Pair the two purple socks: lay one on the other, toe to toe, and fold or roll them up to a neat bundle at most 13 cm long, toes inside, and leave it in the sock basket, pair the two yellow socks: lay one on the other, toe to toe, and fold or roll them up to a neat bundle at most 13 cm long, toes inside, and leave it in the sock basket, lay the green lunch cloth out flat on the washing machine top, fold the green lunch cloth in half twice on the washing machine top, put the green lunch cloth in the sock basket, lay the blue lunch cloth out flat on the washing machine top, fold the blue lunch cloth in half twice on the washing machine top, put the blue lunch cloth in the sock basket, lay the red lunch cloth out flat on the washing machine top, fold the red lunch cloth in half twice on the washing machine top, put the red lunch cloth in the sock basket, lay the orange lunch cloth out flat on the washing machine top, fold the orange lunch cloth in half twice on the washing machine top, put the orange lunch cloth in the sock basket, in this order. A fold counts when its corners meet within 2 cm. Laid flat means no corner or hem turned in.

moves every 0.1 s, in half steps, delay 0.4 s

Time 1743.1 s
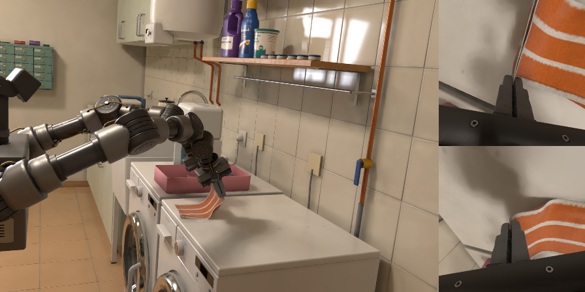C511 R512610609537586535417547471003e449548534 L501610642550587499417547471003e404551650

R470502492500504500500 L476504494500504500500
R472504492500504498500 L476506494500504498500
R472506492500504498500 L474506494
R470508494500502496500 L472508496500502494500
R470510494502502492500 L472508494502504492500
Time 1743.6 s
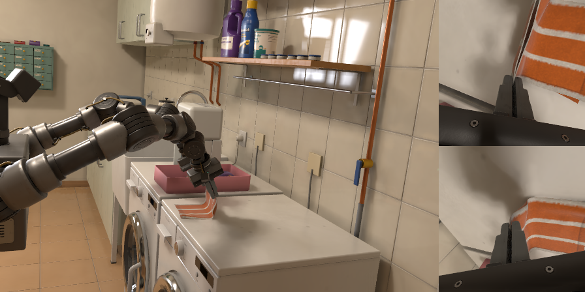C511 R505611607538586534416547474003e449544529 L496611641549587497416547474003e400548657

R470512494502502490500 L472510494502504490500
R470512494504502490500 L472512492502502490500e478490532
R474510494502502490500 L474512494502502490500e480492528
R478510494502502490500 L478510494504502492500
R484508496502502492500 L484508498502502494500
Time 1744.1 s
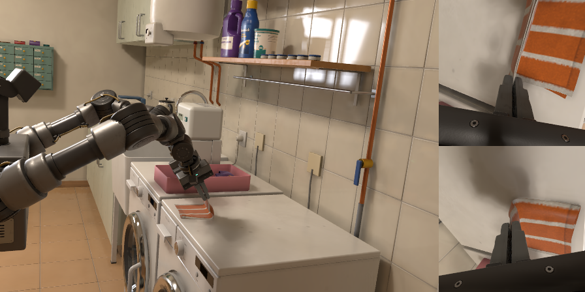C511 R497613606543584533418552477003e449542525 L489613639554584497418552477003e395546666

R488504496 L488504498502502494500
R494502498
hold
L500500500
hold
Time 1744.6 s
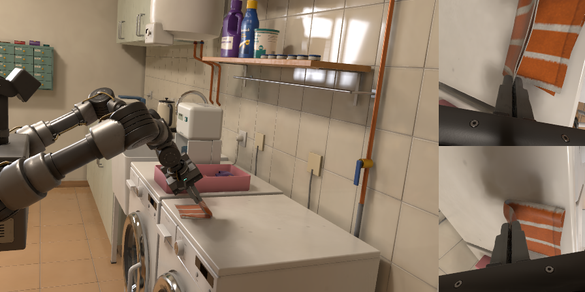C511 R492615604550580534421558480003e449542523 L484615638560580497421558480003e391545672

R500500500500500498500
hold
hold
hold
R496502498 L496502498
R492506498500500498500 L492506498500500498500
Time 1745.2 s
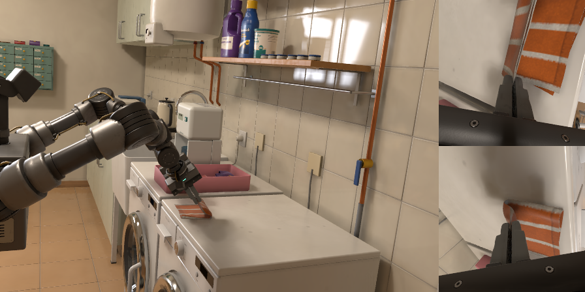C511 R492615605550579534422559480003e449542523 L484615638560580498422559480003e391545672

R488510496502500494500 L488512498502500494500
R484514496502500492500 L484516498502500492500
R480520496502502492500 L480520496502500492500
R478522496502502492500 L478520496502500492500
R480520496502500492500e498500508 L480520496502502490500
R482516496502500492500 L484518496502502492500
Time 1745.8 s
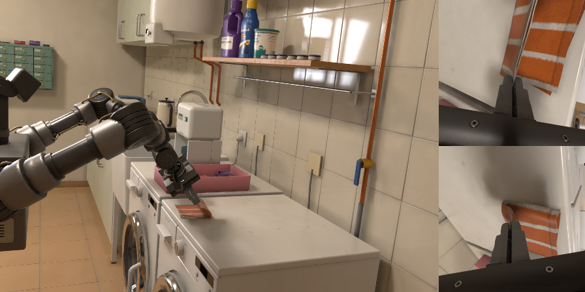C511 R490617604552578535423561480003e450542522 L482617638562578498423561480003e390546674

R486514496502500492500 L486516496502500492500
R488514496502500492500 L488512498502500492500
R492514498502500492500 L490512498502500492500
R490516498502500492500 L492514498502500492500
R492514498502500492500 L492514498502500492500
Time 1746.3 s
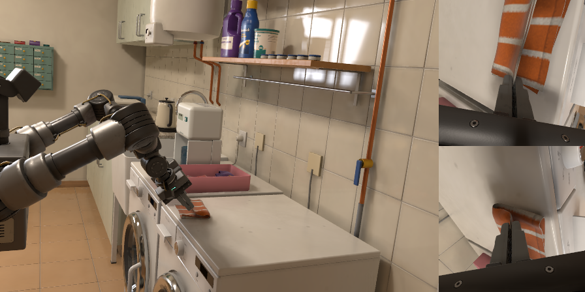C511 R485622603558573536428567482003e449542524 L477622637568573499428567482003e389548677

R492514498502500494500 L492514498502500494500
R494510498502500494500 L492510498502500494500
R494510498502500494500 L494510498502500494500
R496506498 L496506500
R496504498 L498504500
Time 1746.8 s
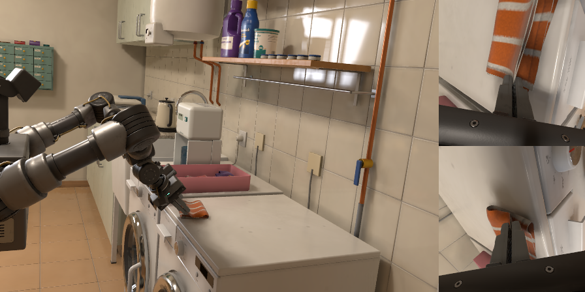C511 R483625603563568537432572483003e450544526 L475625636573569500432572483003e389550679

R498502498 L498502500500500498500
hold
R500500500
hold
R500500500500500498500
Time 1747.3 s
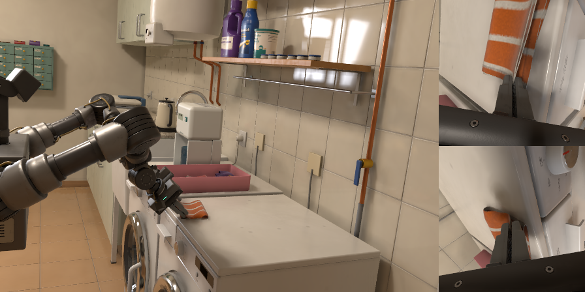C511 R482627602565566538435574484003e450545527 L474627636575566501435574484003e389551680

hold
hold
hold
R500500500500500502504 L500500498500500500510
R500500498500500502506 L500500498500500502506
R498502498 L500502498
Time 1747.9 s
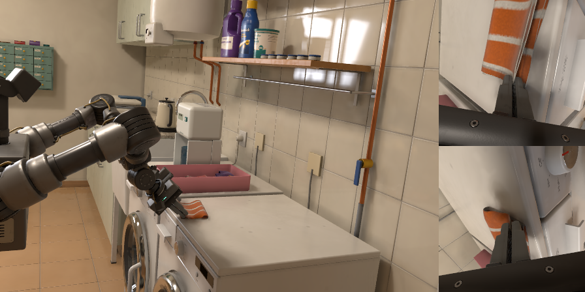C511 R482627602565565538435574484003e450545528 L474627636575566501435574484003e389552680

R496502498498500502507 L498502498500500502500
R496502500498500504500 L496502498500500504504
R496498500500500504504 L496500498500500504507
R496498498 L496498498
R494500498500500502503 L494500498498500502505
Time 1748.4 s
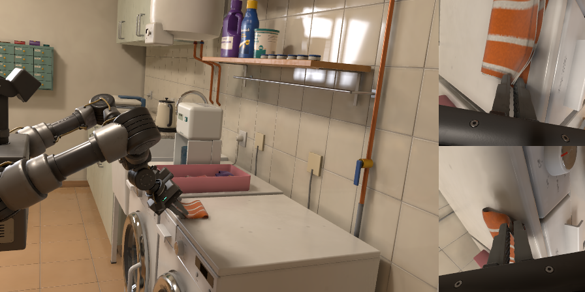C511 R482628602564566538434573483011e450545527 L474628635575567501434574483007e389552680

R494498500498500502500 L494500498498500504500
R492498500498500504505 L494500500500500504504
R494498500 L494500498500500504500
R496498498500500504504 L492500498498500504504
R496496498498500504500 L492498498498500504500
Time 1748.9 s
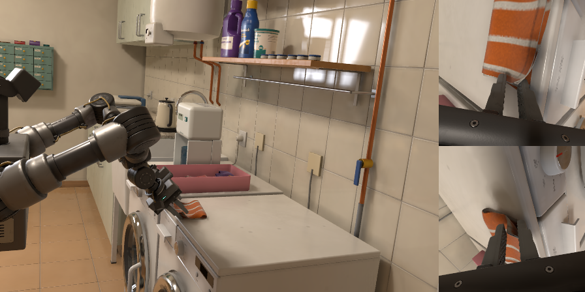C511 R481627602563568538433572483017e450545527 L473627635573568500433572483018e389551679

R494496498 L492498500
R494494498498500502500 L494496498500500504500
R492494498500500504500 L494494496498500506500
R494492498500500506500 L494492496498500506500
R494490498498500506500e492486496 L496490498498500506500
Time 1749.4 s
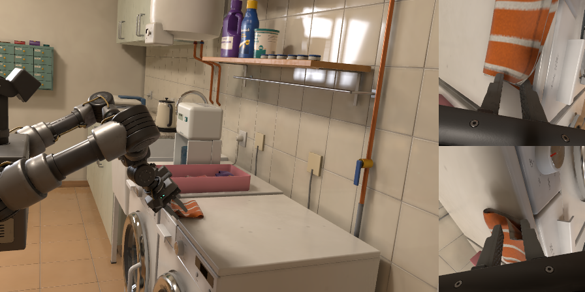C511 R479626601561570537430570482026e450544526 L471626635571570500431570483026e388549679

R498486500498500506500 L498486500498500506500
R500482500498500506500 L500482500498500506500
R502478500498500508500 L502478500498500508500
R504476500498500510500 L506476498498500510500
R506472502498500510500 L508470500498500510500
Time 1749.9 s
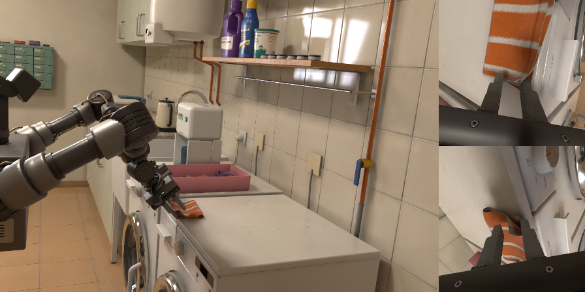C511 R478624601558573536428566482026e448541525 L470624634567574499427566482026e387547679

R508470502498500510500 L506470500498500510500
R508468504498500510500 L506470500498500510500
R506472504498500510500 L508472500498500510500
R506474502496500510500 L508474500498500508500
R506478502498500508497 L506476500498500508500
